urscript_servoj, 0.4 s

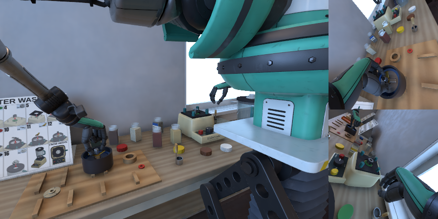R joints -61 139 14 77 -148 -45 -119, 539 -271 150, 12 24 -96, 42 87 26, 10, tips 15 35 124, 21 59 125, 4 60 125, -12 60 122, -27 62 109. L joints 25 93 -56 101 130 -37 -75, 366 402 76, 0 1 -100, -59 81 0, 14, tips 15 -26 124, 15 -68 125, 7 -43 74, -10 -40 66, -21 -39 59. Torso joints 338. Base. Camera -214 372 343, 90 -36 -24, -38 -92 -3
servoj([-1.0731, 2.4318, 0.2483, 1.3467, -2.5817, -0.7898, -2.0840]) # right
rq_move(230) # right
set_thumb([0.015, 0.035, 0.124]) # right
set_index([0.021, 0.059, 0.125]) # right
set_middle([0.004, 0.060, 0.125]) # right
set_ring([-0.012, 0.060, 0.122]) # right
set_little([-0.027, 0.062, 0.109]) # right
servoj([0.4367, 1.6240, -0.9709, 1.7636, 2.2607, -0.6452, -1.3037]) # left
rq_move(217) # left
set_thumb([0.015, -0.026, 0.124]) # left
set_index([0.015, -0.068, 0.125]) # left
set_middle([0.007, -0.043, 0.074]) # left
set_ring([-0.010, -0.040, 0.066]) # left
set_little([-0.021, -0.039, 0.059]) # left
set_torso([0.338])
set_base([0.000, 0.000, 0.0000])

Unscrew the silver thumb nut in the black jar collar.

rq_move(229) # right
set_middle([0.004, 0.059, 0.125]) # right
set_little([-0.027, 0.061, 0.109]) # right
servoj([0.4394, 1.6130, -0.9664, 1.7496, 2.2537, -0.6546, -1.3010]) # left
rq_move(218) # left
set_thumb([0.015, -0.027, 0.124]) # left
set_middle([0.006, -0.043, 0.074]) # left
set_base([0.000, 0.000, -0.0003])
